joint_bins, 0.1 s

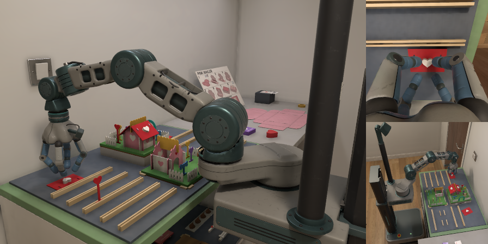R joints -50 39 54 56 0 69 -34, 671 226 63, 0 0 -100, 72 70 0, 37, tips 0 -28 157, 28 0 157, 0 28 157, -28 0 157. Torso joints 595. Base. Camera -152 761 470, 54 -80 -27, -83 -56 0

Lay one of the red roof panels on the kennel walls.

123 134 132 126 128 126 127 59 128 128 128 128 128 128 128 128 128 128 128 128 128 128 128 128
